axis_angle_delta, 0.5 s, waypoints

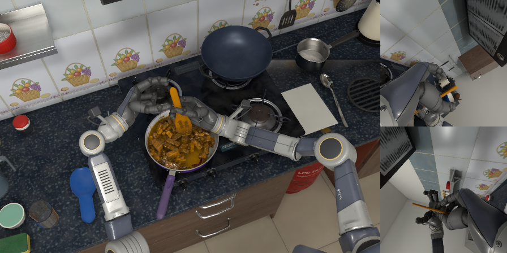R 668 57 407, -17 80 57, 98 22 -1, 0, tips 15 46 121, 32 60 127, 4 55 126, -12 51 121, -24 53 107. L 683 84 477, -25 -96 9, -97 25 0, 71, tips 15 -5 125, 23 -90 125, 6 -91 126, -9 -40 66, -21 -39 60. Base. Camera 42 237 1351, 50 -17 -85, -36 -93 -2

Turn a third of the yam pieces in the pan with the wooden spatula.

right position: 0.0 0.0 0.0; gripper: 0.1; thumb: 0.3 2.3 -1.3; index: -0.7 -1.3 -0.4; middle: 0.0 0.0 0.0; ring: 0.0 0.0 0.0; little: 0.0 -0.3 -0.1
left position: -0.7 -2.6 0.3; gripper: 3.3; thumb: 0.0 -1.8 0.0; index: 0.0 2.3 0.0; middle: 0.0 2.4 0.0; ring: 0.0 0.0 -0.1; little: 0.0 0.0 0.0
base: 0.0 0.0 0.0
